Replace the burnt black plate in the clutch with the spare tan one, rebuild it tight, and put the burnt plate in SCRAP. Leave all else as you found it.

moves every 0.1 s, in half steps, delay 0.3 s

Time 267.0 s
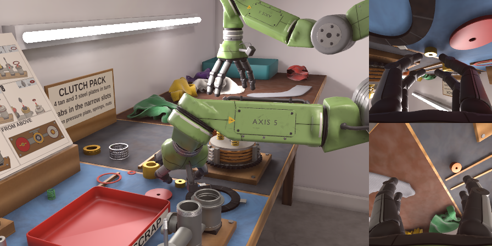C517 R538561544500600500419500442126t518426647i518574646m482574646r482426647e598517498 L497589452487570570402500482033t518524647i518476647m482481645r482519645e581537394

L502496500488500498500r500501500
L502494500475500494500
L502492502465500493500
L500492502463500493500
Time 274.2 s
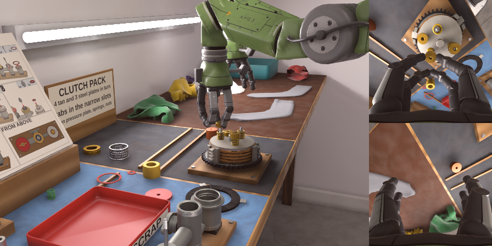C517 R538561545500600500419500442126t518426647i518574646m482574646r482426647e598517498 L519567476500600500532500405018t518517646i518483646m482493643r482506643e567510415

L500510498
L502508498500506500500
L501504504500540500500
L501502510500578500500
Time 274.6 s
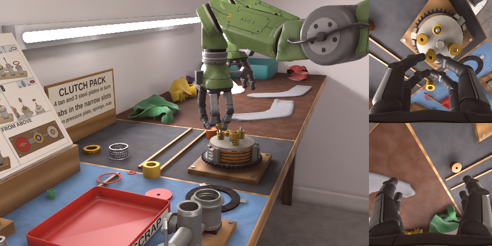C517 R538561545500600500419500442126t518426647i518574646m482574646r482426647e598517498 L519569476500600500532500405018t518517646i518483646m482493643r482506643e567511415

L502502512500600500500
L506500513502604500500
L508500511502604500500
L510502512500604500500
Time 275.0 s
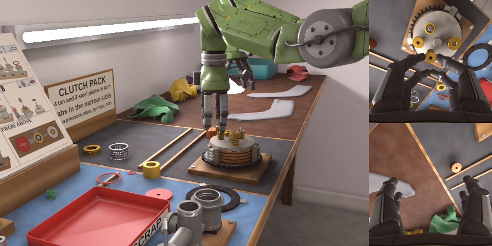C517 R538561545500600500419500442126t518426647i518574646m482574646r482426647e598517498 L519569477500600500496500400018t518517646i518483646m482493643r482506643e566512416

L513502510500604500500
L515500506500604500500
L518500505500604500500
L518502501500604500500
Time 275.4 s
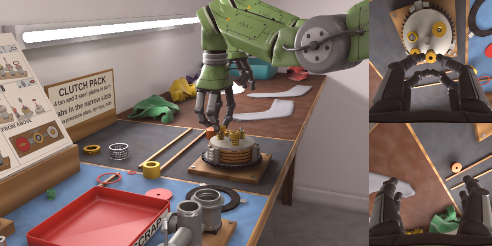C517 R538561545500600500419500442126t518426647i518574646m482574646r482426647e598517498 L520569480500600500429500429018t518517646i518483646m482493643r482506643e565515418

L518502499500604500500
L517500496502598500500
L513500494502568500500
L507502495500536500500
